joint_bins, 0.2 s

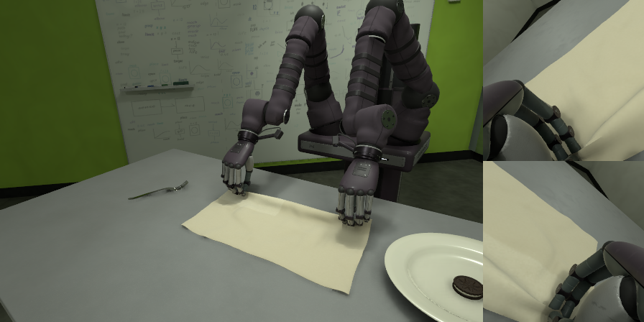R joints -39 47 -36 108 1 -1 9, 650 -137 21, 0 1 -100, 100 7 0, 0, tips 16 38 138, 20 51 140, 5 48 139, -13 46 136, -27 48 120. L joints -44 47 -45 116 -16 -6 32, 627 180 23, 0 0 -100, -100 -6 0, 0, tips 14 -33 140, 22 -46 141, 3 -43 141, -13 -42 136, -27 -45 121. Torso joints 419. Camera 1270 405 432, -70 -62 -36, -64 76 -5

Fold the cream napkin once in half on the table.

126 124 126 127 127 134 128 0 128 128 128 128 128 128 128 128 128 128 128 128 128 127 128 126 123 127 127 127 134 127 0 128 128 128 128 128 128 128 128 128 128 128 128 128 128 128 128
